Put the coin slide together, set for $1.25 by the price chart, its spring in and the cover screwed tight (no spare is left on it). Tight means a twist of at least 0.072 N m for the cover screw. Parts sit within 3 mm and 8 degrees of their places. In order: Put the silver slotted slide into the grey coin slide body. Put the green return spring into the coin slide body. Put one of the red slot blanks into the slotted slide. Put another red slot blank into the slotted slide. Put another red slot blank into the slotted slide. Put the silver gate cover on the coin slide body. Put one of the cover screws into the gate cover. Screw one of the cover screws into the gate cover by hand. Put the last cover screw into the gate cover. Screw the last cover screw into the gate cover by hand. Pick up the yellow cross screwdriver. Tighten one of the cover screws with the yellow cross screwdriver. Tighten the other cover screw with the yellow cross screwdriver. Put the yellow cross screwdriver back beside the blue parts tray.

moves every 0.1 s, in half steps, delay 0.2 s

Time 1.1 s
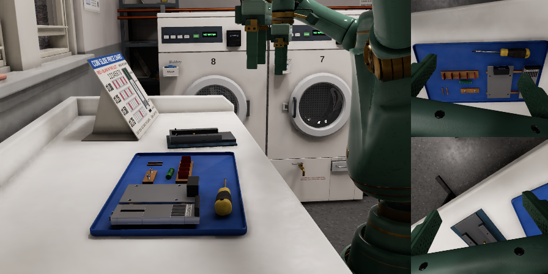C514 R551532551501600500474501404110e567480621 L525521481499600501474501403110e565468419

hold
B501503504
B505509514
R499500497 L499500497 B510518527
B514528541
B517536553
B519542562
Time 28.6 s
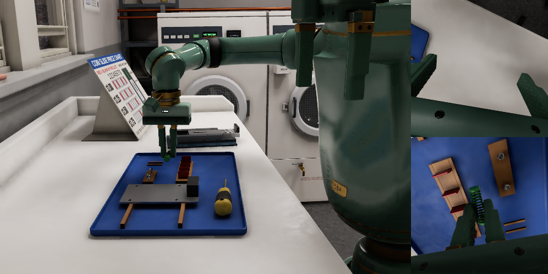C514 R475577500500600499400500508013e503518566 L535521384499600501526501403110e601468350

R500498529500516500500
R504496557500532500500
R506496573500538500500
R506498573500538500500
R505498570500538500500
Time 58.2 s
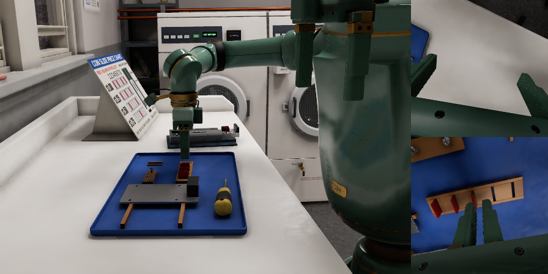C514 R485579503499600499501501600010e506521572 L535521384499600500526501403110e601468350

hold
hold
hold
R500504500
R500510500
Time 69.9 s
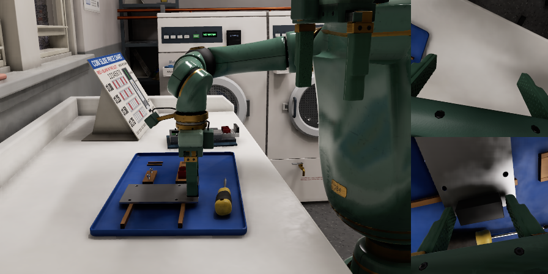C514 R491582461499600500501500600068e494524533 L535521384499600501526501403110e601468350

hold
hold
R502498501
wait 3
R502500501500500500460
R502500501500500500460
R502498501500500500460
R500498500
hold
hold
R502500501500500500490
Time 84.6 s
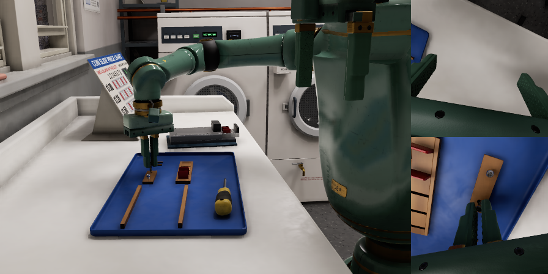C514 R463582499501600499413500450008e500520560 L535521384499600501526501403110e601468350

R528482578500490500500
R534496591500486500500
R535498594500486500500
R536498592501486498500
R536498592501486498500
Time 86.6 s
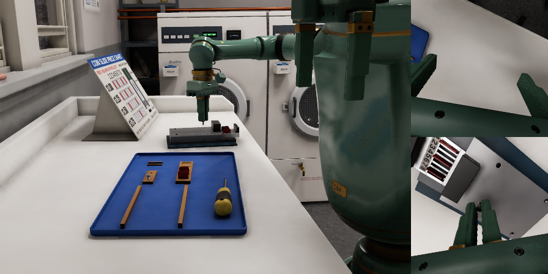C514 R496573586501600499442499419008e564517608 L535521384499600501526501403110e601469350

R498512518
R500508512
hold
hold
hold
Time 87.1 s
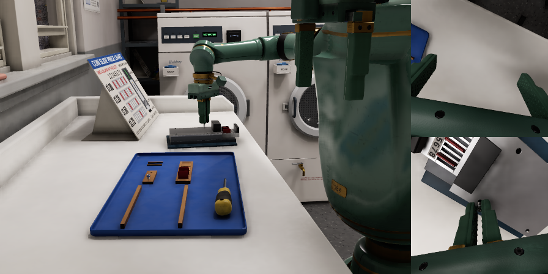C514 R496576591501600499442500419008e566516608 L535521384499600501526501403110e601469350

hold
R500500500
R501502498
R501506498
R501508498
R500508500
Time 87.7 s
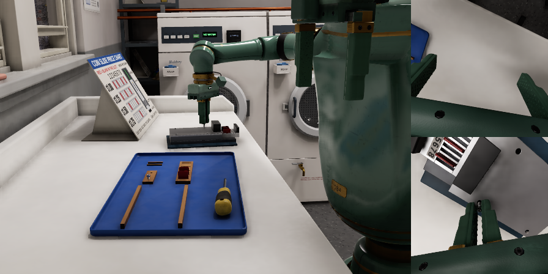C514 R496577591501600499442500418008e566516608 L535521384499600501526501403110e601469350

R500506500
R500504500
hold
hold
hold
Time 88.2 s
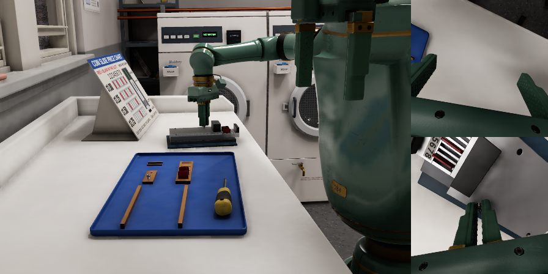C514 R496578591501600499442500419008e566517608 L535521384499600501526501403110e601469350

R502500501
R502502501
hold
R501502498
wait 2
R502500501
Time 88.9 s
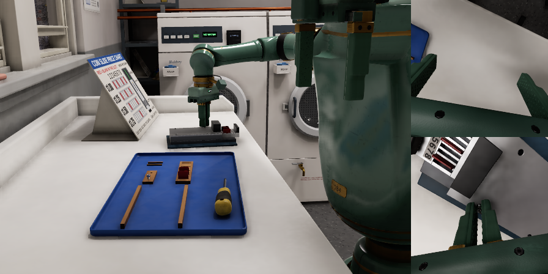C514 R496579591501600499442500419008e566517608 L535521384499600501526501403110e601469350

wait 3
R501500498
R501502498
R501504498
hold
hold
R503504499500538500500
R503504499500576500500e502512501
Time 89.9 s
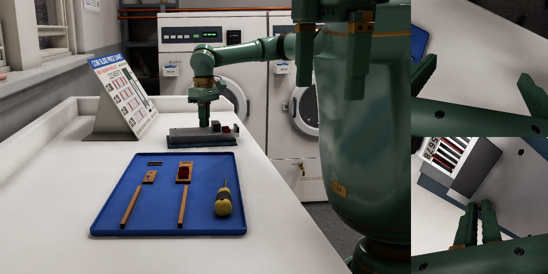C514 R496579591501600499442500419008e566517608 L535521384499600501526501403110e601468350

R503504499500594500500
R503504499498596499500
R503504499498596499500
R501504498498596499500e499510502
R501504498500596500500
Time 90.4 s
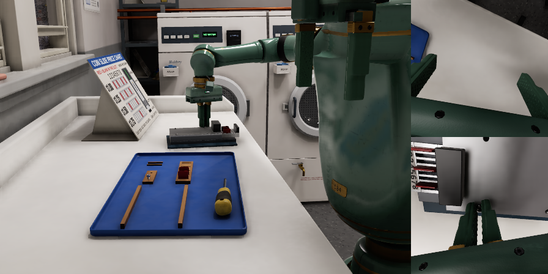C514 R496579591500600499406500465008e566518608 L535521384499600501526501403110e601468350

R503504499500596500500
R503504499500596500500e500508500
R503504499498598499500
R503504499498598499500e501514498 Le500500500
R503504499500596500500
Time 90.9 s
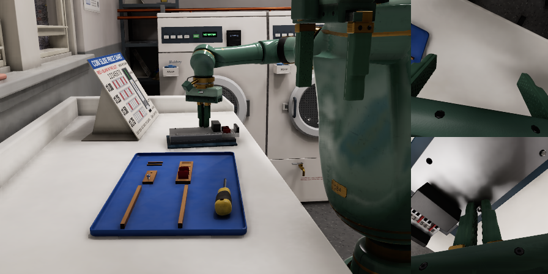C514 R496579591499600499412500548008e567520608 L535521384499600501526501403110e601469350

R503504499500596500500
R503504499498596499500e501508498
R503504499498596499500
R503504499500596500500e499516497
R503504499500596500500
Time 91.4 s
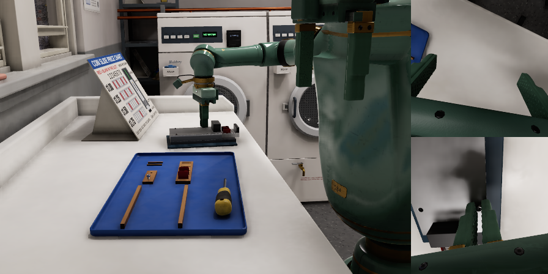C514 R496579591498600500479500598008e567522608 L535521384499600501526501403110e601469350

R503504499498598499500
R503504499498598499500
R503504499498596499500e499516497
R503504499498596499500
R503504499498596499500
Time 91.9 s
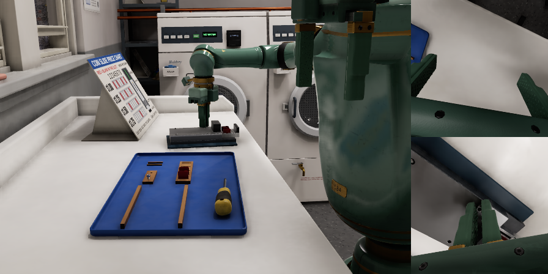C514 R497579591498600501561500579008e567524608 L535521384499600501526501403110e601469350

R503504499501596498500e501514498
R503504499501596498500
R503504499498598499500
R503504499498598499500e500500500
R503504499498596499500
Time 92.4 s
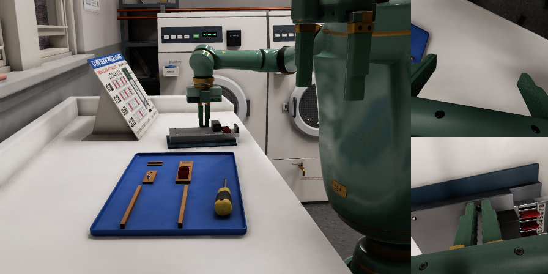C514 R496579591499600502599500515008e566528607 L535522384499600501526501403110e601468350

R503502499500596500500
R503502499500596500500e500500500
R503502499498596499500
R503502499498596499500
R503502499498590499500
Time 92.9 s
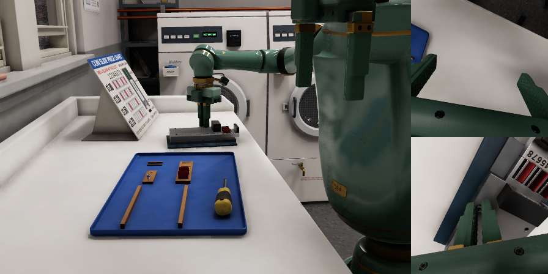C514 R496580590500600502576501435008e567528607 L535521384499600501526501403110e601468350

R503502499500558500500
hold
hold
hold
R503498499
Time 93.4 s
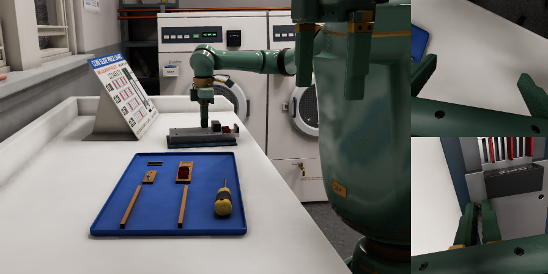C514 R496580590501600501517501401008e567530607 L535521384499600501526501403110e601469350

R503494499
hold
hold
R503496499500500500506
R503498499
hold
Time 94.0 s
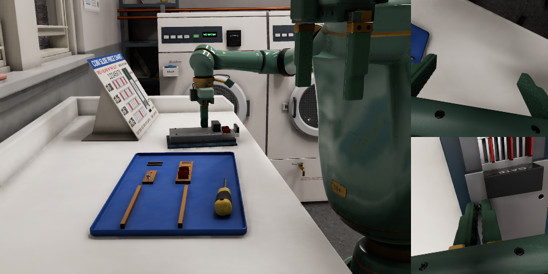C514 R496580590501600501517500401008e567529607 L535521384499600500526501403110e601469350

hold
hold
hold
hold
R500500500500458500500
R498500499500414500500
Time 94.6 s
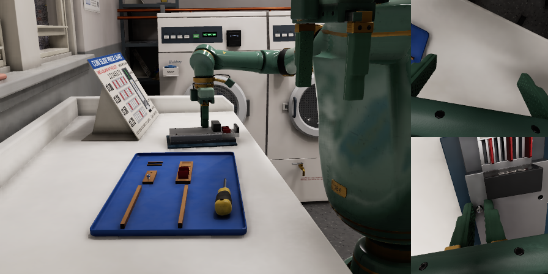C514 R496579590501600501517500401014e567529607 L535521384499600501526501403110e601469350

R498498499500392500500e496484502
R500498500500390500500
R502498501500392500500
R502500501500392500500e497490501
R501500498500392500500
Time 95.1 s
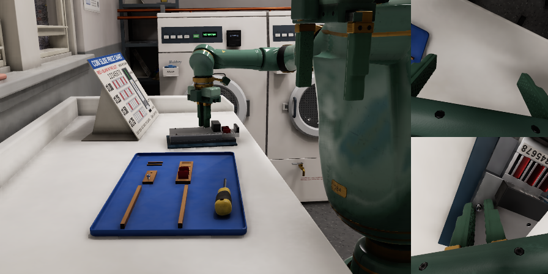C514 R496579590501600501576500435014e567526607 L535521384499600501526501403110e601469350

R500500500500392500500
R500500500502390501500e497488501
R500498500500390500500
R500498500500392500500
R502500501500392500500e503494499
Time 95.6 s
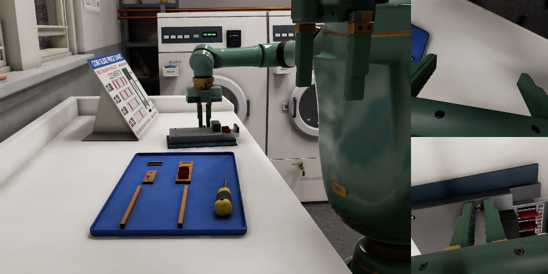C514 R497579590500600501596500527014e566523608 L535521384499600501526501403110e601469350

R500500500500390500500
R500498500500392500500
R500500500500392500500
R500500500499392502500e503496502
R502498501499390502500
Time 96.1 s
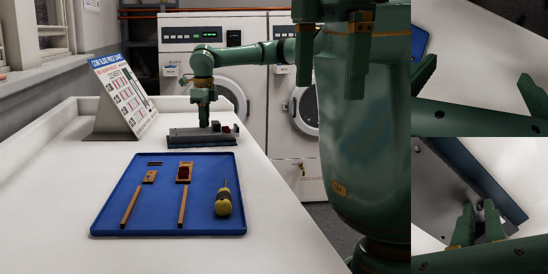C514 R497579591499600501531500595014e566520608 L535521384499600500526501403110e601468350

R502498501500390500500
R503500499500392500500e502496501
R501500498500392500500
R500498500500392500500
R500498500500392500500
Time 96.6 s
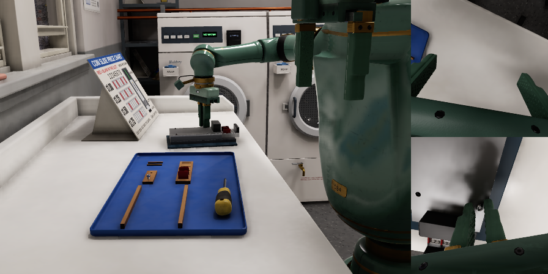C514 R496579591499600499438500579014e567518608 L535521384499600501526501403110e601468350

R500498500500392500500e496496500
R500500500500392500500
R500500500500390500500
R502500501500390500500
R500498500500392500500e498496499
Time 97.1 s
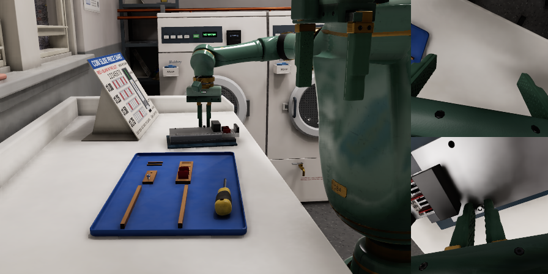C514 R496579591500600499400500493014e566516608 L535521384499600501526501403110e601469350

R500498500500400500500
R500500500500436500500
R503500499500474500500
hold
hold
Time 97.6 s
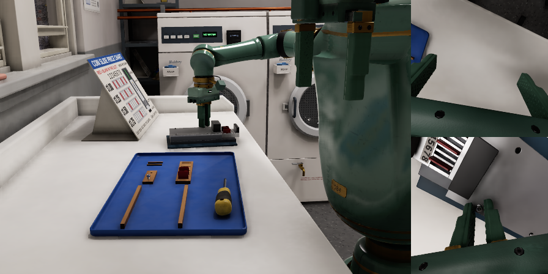C514 R496579591501600499441500420014e566514608 L535521384499600501526501403110e601469350

R499500502500502500497
hold
R499500502500500500497
hold
hold
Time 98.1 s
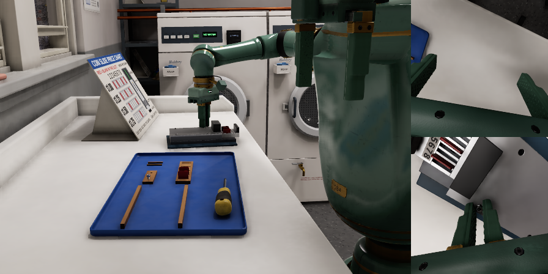C514 R496579591501600499442500419011e566514608 L535521384499600501526501403110e601469350

hold
R500498500500500500497
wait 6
R498496499500540500500
R498496499500582500500e502510501
R498496499500600500500
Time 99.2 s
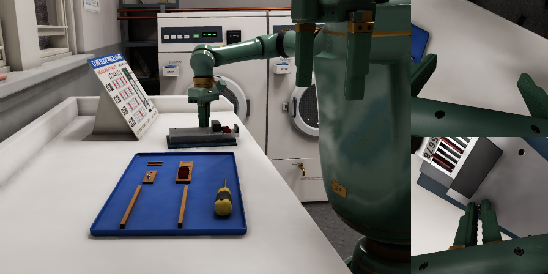C514 R496579591501600499442500418008e566514608 L535521384499600501526501403110e601469350

R500496500500602500500
R500496500502602501500
R500496500502602501500e500510500
R500496500500602500500
R500496500499602502500
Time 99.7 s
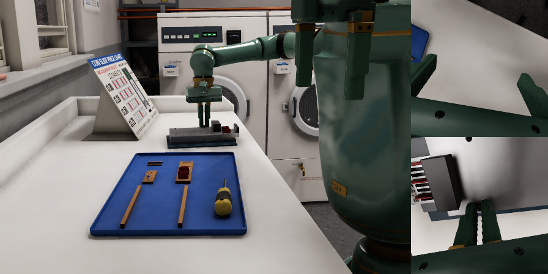C514 R496579591501600499401501487008e566515608 L535521384499600500526501403110e601468350

R500496500499602502500
R500496500500602500500e502508501
R500496500500602500500
R500496500502602501500
R500496500502602501500e500510500
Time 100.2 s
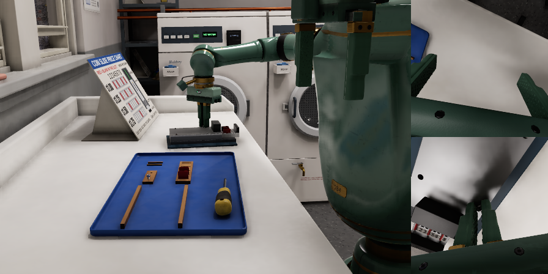C514 R496580591499600498430501571008e566517608 L535521384499600500526501403110e601469350

R500496500500600500500
R500496500500600500500
R500496500500602500500e498508499 Le500498500
R500496500500602500500
R500496500500600500500
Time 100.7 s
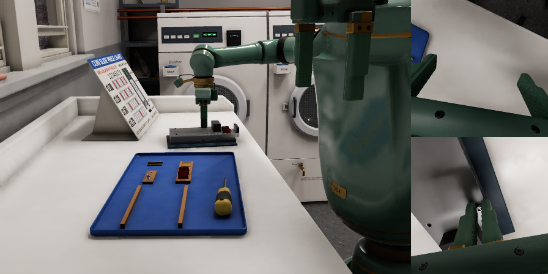C514 R497580591499600500513500599008e566519608 L535521384499600501526501403110e601469350

R500496500500600500500e498510499 Le500498500
R500496500502602501500
R500496500502602501500
R500496500500600500500e499514497
R500496500500602500500
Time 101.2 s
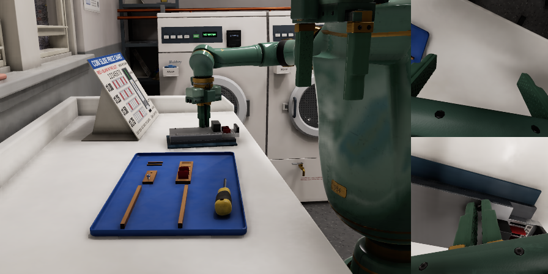C514 R497580591499600501587500549008e566522608 L535521384499600500526501403110e601468350

R500496500500602500500
R500496500500600500500
R500496500500600500500e501512498
R500496500500602500500
R500496500500602500500e499518497
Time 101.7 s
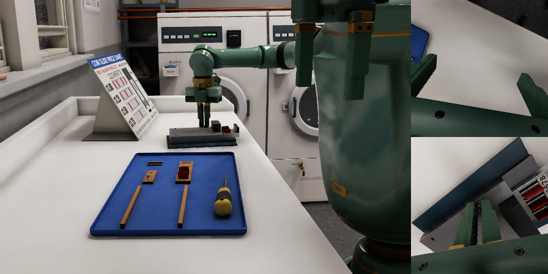C514 R496580590501600501592500461008e566524608 L535521384499600500526501403110e601468350

R500496500500602500500
R500496500500594500500
R500496500500560500500
R500496500500524500500
hold
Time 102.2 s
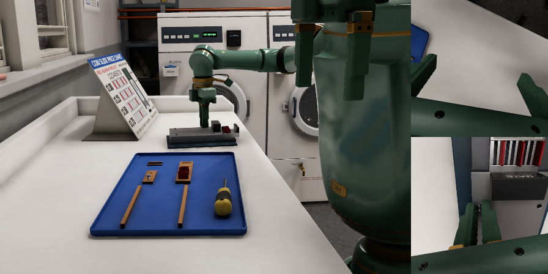C514 R496580590502600500534500406008e566528607 L535521384499600501526501403110e601468350

hold
R500496500502498501506
hold
hold
hold
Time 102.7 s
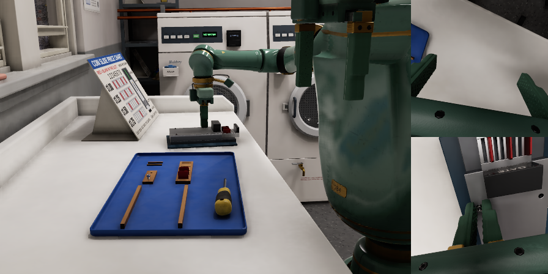C514 R496579590501600500516500401014e566528607 L535521384499600501526501403110e601468350

hold
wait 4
R502500501498456499500e500500500
R503500499498412499500
R501500498500392500500
R500500500502392501500e499486502
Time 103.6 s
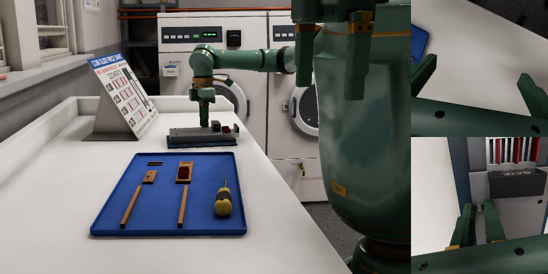C514 R496579590502600501527500404014e566528607 L535521384499600501526501403110e601468350

R500498500500392500500
R500498500500392500500
R502500501500392500500e502492501
R500500500500392500500
R500498500500392500500
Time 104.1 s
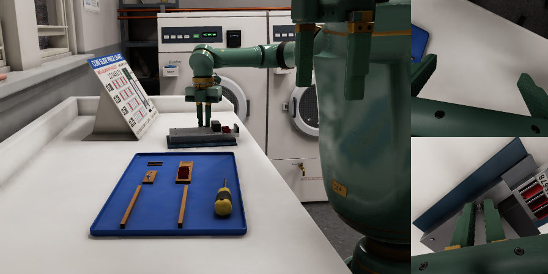C514 R496579590501600501595500469014e566524608 L535521384499600501526501403110e601468350

R500498500500390500500
R500498500500390500500e504494500
R500500500500392500500
R502500501500392500500
R502500501500392500500
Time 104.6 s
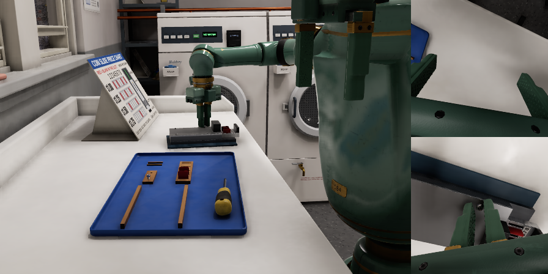C514 R497579591499600501572500569014e566521608 L535521384499600501526501403110e601468350

R500498500500392500500e502496504
R500498500500390500500
R500500500500390500500
R502500501498392499500
R500500500498392499500e497496501
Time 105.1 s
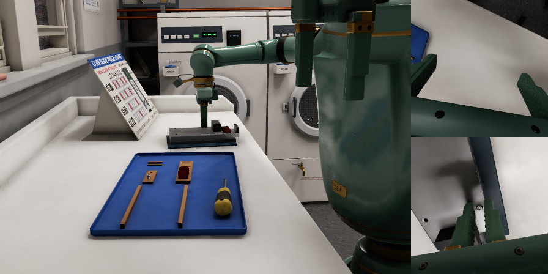C514 R496579591499600500493500600014e566519608 L535521384499600501526501403110e601468350

R500500500500392500500
R500498500500392500500
R503498499500392500500e500492500
R501498498500392500500
R500500500500390500500
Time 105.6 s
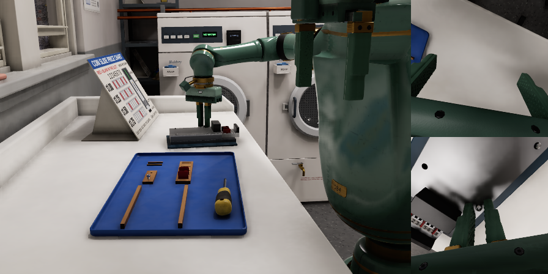C514 R496579591500600499409500541014e566517608 L535521384499600500526501403110e601468350

R502500501500390500500e500496500
R502500501500392500500
R500498500500392500500
R500498500498398499500e496494500
R500500500500434500500
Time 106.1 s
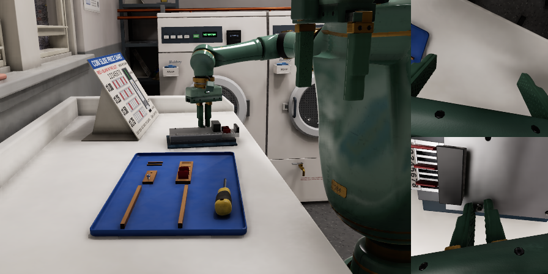C514 R496579591501600499415500447014e566515608 L535521384499600501526501403110e601469350

hold
R503498499500496500500
hold
hold
R500502500500502500497
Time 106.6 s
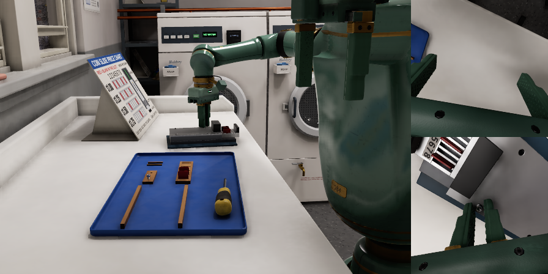C514 R496579591501600499443500418014e566514608 L535521384499600501526501403110e601469350

hold
hold
R500500500500500500497
hold
hold
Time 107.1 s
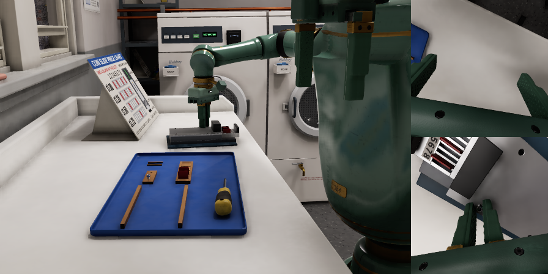C514 R496580591501600499442500419008e566514608 L535521384499600501526501403110e601469350

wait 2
R500500500500540500500
R500500500500580500500
R500500500500600500500e502512501
R500500500500602500500
R500498500500602500500
